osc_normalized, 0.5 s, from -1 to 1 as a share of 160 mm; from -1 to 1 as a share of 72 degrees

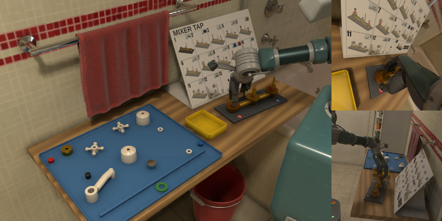R 421 -454 68, -1 0 -100, 45 -89 0, 44, tips 15 17 125, 24 76 126, 6 76 125, -10 40 66, -21 39 60. Base. Camera 49 486 698, 48 -67 -57, -81 -58 1

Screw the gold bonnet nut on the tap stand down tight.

[-0.004, -0.003, 0.001, 0.000, 0.001, 0.446, 0.08, 0.000, 0.000, 0.000, 0.000, 0.000, 0.000, 0.000, 0.000, 0.000, 0.000, 0.000, 0.000, 0.000, 0.000, 0.000, 0.000, 0.000, 0.000]
